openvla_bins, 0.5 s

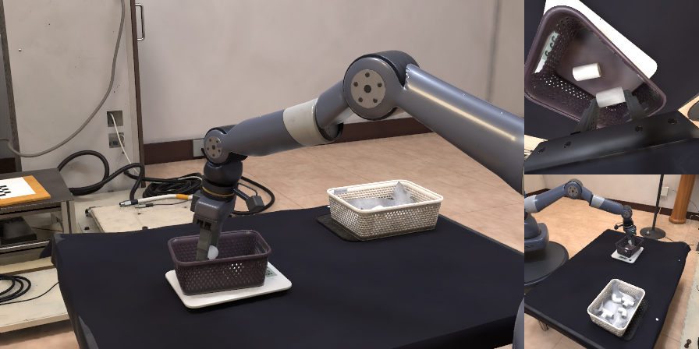R -108 149 1252, -20 91 35, -28 29 -91, 46. Camera 577, 0 -96 -28

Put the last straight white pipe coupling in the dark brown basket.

126 154 136 128 128 128 83
